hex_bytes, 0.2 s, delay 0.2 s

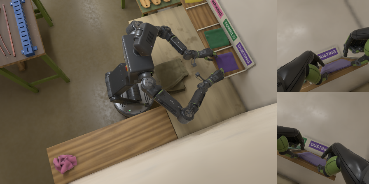R 673 1327 569, 52 59 61, 60 -77 23, 12, tips 15 28 124, 15 66 125, 6 43 74, -10 41 66, -21 39 60. L 649 1331 672, 80 59 -11, -60 77 -23, 12, tips 15 -28 124, 15 -66 125, 7 -43 74, -10 -40 66, -21 -39 59. Base. Camera 1624, 3 96 28, 100 -4 0

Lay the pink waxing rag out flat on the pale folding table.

8058037F4800800800DF68008008008008008008008008008008008008008008008068027EB800800800E07800800800800800800800800800800800800800800800800800800
